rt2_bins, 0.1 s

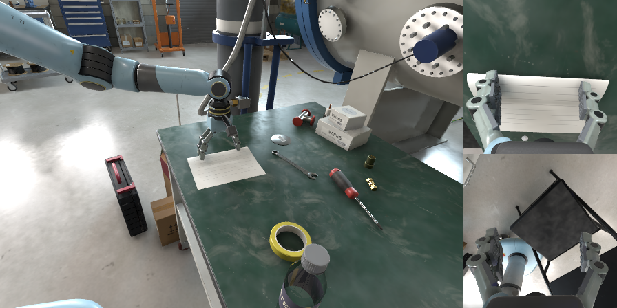R 628 -241 829, 0 0 -100, 0 -100 0, 104. L 401 637 769, 0 0 -100, 75 66 0, 104. Camera 652 45 1222, -27 77 -58, 94 35 3

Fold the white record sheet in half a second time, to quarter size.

0 128 128 128 128 128 128 0 128 128 125 128 128 128 0
